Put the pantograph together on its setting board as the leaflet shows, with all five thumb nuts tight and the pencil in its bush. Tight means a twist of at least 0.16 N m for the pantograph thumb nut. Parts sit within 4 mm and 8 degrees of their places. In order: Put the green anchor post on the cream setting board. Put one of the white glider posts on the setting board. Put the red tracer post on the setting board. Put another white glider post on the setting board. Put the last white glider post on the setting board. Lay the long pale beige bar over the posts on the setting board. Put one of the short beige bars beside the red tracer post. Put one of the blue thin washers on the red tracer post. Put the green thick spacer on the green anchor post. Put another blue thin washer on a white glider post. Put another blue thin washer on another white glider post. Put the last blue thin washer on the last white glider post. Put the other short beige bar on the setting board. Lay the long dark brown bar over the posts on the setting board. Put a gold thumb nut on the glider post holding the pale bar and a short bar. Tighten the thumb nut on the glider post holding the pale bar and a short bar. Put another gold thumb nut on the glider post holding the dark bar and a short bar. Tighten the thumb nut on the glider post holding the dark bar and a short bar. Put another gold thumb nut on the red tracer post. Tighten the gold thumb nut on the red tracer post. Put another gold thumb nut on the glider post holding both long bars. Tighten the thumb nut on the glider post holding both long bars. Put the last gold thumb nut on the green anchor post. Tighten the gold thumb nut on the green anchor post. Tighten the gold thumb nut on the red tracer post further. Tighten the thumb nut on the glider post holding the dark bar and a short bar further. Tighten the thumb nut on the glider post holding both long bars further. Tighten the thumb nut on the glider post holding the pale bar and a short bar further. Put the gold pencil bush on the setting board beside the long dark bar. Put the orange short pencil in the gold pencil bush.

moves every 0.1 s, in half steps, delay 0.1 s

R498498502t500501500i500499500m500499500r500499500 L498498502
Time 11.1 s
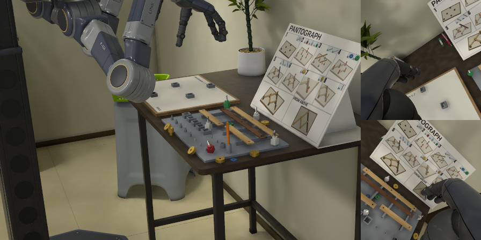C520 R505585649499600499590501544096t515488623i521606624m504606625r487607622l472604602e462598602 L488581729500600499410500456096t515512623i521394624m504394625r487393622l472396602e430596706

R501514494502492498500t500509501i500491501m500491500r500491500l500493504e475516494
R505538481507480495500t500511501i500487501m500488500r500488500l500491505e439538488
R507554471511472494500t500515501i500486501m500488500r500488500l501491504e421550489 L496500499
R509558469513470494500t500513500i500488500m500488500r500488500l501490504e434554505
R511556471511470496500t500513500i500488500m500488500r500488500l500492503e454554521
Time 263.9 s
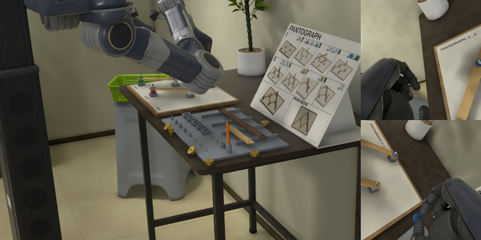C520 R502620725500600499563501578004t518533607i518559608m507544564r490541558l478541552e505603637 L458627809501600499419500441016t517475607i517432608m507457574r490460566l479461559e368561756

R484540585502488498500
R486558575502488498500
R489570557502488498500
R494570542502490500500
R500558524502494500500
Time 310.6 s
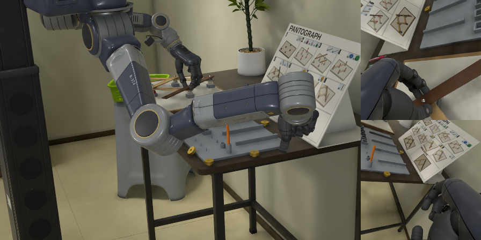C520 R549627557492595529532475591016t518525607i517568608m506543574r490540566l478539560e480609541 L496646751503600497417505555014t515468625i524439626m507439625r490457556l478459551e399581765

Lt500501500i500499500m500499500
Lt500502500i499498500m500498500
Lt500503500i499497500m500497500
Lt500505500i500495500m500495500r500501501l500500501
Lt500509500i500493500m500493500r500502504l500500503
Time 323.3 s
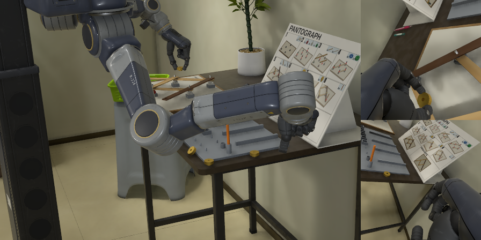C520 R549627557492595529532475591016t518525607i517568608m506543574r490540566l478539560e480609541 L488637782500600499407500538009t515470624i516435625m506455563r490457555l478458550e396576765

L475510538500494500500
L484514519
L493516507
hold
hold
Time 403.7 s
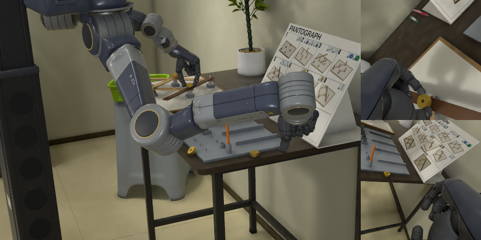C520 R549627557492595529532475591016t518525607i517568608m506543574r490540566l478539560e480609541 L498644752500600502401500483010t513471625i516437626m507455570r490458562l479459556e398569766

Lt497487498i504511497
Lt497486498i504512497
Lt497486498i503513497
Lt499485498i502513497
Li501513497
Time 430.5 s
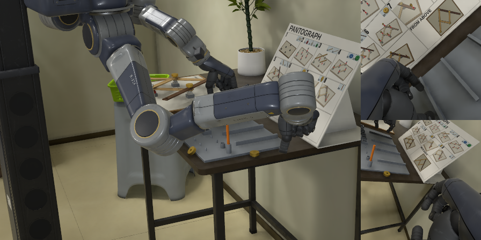C520 R549627557492595529532475591016t518525607i517568608m506543574r490540566l478539560e480609541 L523638674500600500403500477022t515479625i515427626m506456574r490460566l478461559e462576739

L529498402500498500500e554504408
L529498402498496500500e546504405
L529498400e538502403
L529498400e531504398
L529500400500498498500e524500393
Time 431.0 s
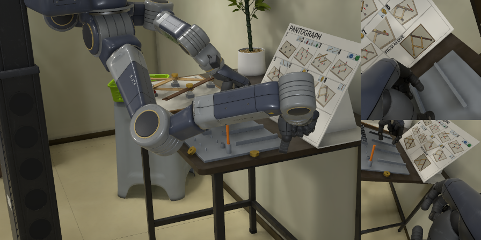C520 R549627557492595529532475591016t518525607i517568608m506543574r490540566l478539560e480609541 L531638646499600500403499474022t515479625i515427626m506456574r490460566l478461559e476578714

L526504403
L521512421498498498500
L517520444
L510524467
L503524484
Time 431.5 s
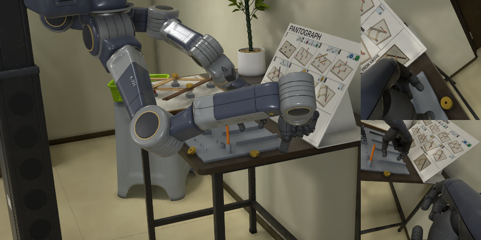C520 R549627557492595529532475591016t518525607i517568608m506543574r490540566l478539560e480609541 L539641623499600500404499473022t515479625i515427626m506456574r490460566l478461559e479579689

L501516496
hold
hold
hold
hold
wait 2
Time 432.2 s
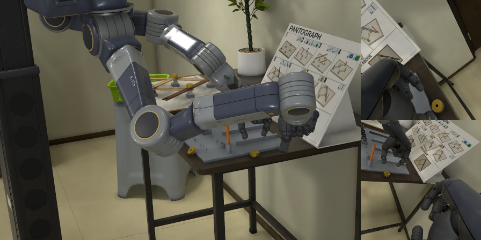C520 R549627557492595529532475591016t518525607i517568608m506543574r490540566l478539560e480609541 L539644621500600499404500473022t515479625i515427626m506456574r490460566l478461559e479581686

hold
L496518501
L495536503e497512493
L497542504
L498534502500500498500
L496528501
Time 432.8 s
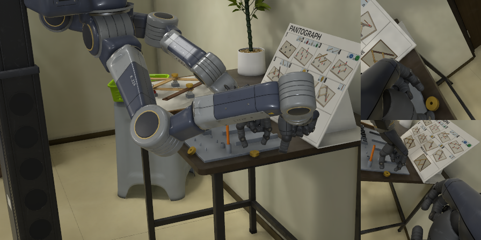C520 R549627557492595529532475591016t518525607i517568608m506543574r490540566l478539560e480609541 L539652621500600499404500473022t515479625i515427626m506456574r490460566l478461559e478584685

L498520500
L498516500
L496510499
L496506499
L498504502
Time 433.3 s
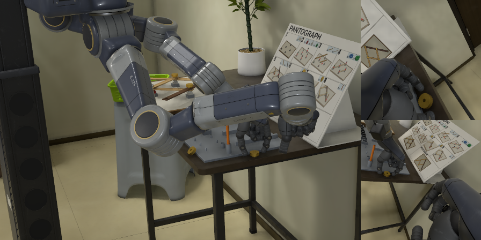C520 R549627557492595529532475591016t518525607i517568608m506543574r490540566l478539560e480609541 L539657621501600499404500473022t515479625i515427626m506456574r490460566l478461559e477587684

hold
hold
Lt500495500i500505500
Lt500494500i500506500
hold
Lt500495500i500506500
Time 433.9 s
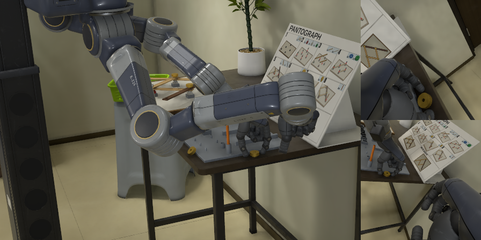C520 R549627557492595529532475591016t518525607i517568608m506543574r490540566l478539560e480609541 L539657621501600499404500473017t515476625i515431626m506456574r490460566l478461559e477587684

Lt500495500i500506500
Lt500495500i500506500
Lt500499499i500503499
Lt501494498i501508497m500500499r500500499
Lt501488496i502513495m500500497r500500497l501500498
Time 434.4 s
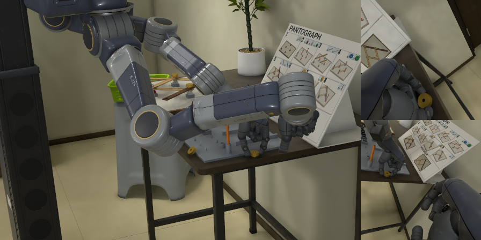C520 R549627557492595529532475591016t518525607i517568608m506543574r490540566l478539560e480609541 L539657621501600499404500473011t515472625i515435626m506456574r490460566l478461559e477587684

Lt501484496i502514496
Lm500500497r500500497l501499497
Lm500500497r500500497
Lm500500497l501500498
Lt502486496i502515495m500500497r500500497l500500498
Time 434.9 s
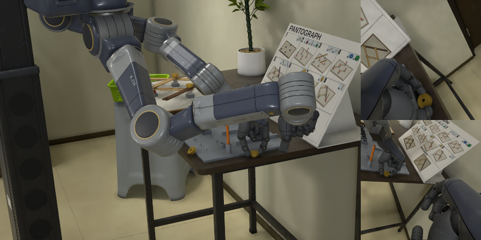C520 R549627557492595529532475591016t518525607i517568608m506543574r490540566l478539560e480609541 L539657621501600499404500473009t515471624i516436626m506456570r490460562l479460556e477587684

hold
L498494502m500500497r500499497l500500498
L498476502
L498454502t501486496m500500497r500499498l500499498
L495428507500504500500e511460518
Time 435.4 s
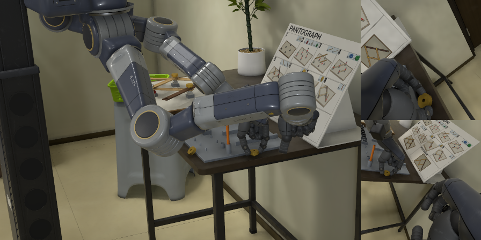C520 R549627557492595529532475591016t518525607i517568608m506543574r490540566l478539560e480609541 L539655621501600499404500473009t515471624i515437625m506456566r490460559l479460553e477587685

L486412520500508500500m500499498r500499498l500499498
L474424550500510500500
L459450576500512502500
L450474592500512502500i502514496m500500499r499498499e485490611
L447490596500512500500e475494613
